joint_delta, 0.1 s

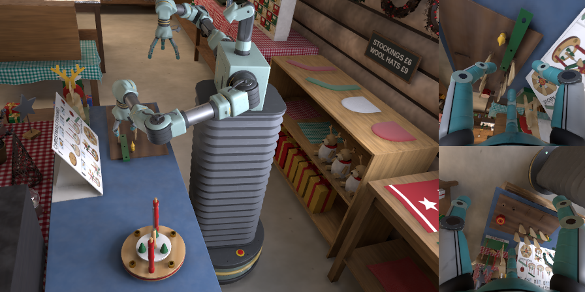R joints 126 77 -101 123 -120 134 88, 334 -391 339, 0 0 -100, 0 100 0, 142, tips 0 -82 147, 71 41 147, -71 41 147. L joints 76 23 -78 94 -130 95 98, 532 16 150, 8 -29 -95, 53 82 -20, 67, tips 0 47 147, 34 -19 147, -33 -19 147. Torso joints 456. Base. Camera 424 1394 1066, -20 -78 -59, -98 17 10

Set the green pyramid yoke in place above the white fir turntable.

Ri500500500m500500500 L527469434458527506327489t500491500i495503499m504503499 B500500500
